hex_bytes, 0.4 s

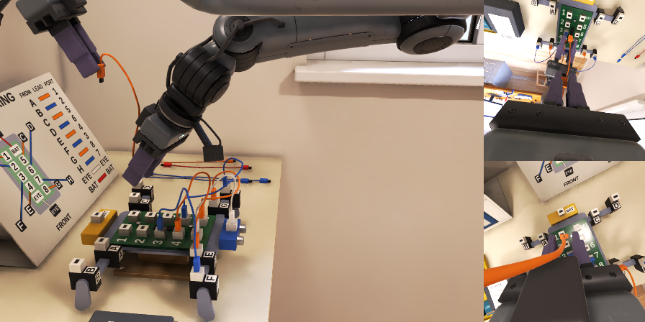R -173 322 725, -55 82 17, 35 4 94, 29. L -233 143 726, 49 87 -5, 11 0 99, 13. Base. Camera 504, 0 38 92, 100 0 0

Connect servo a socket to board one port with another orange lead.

800800800800800800FF4800800800800800800FFF800800800
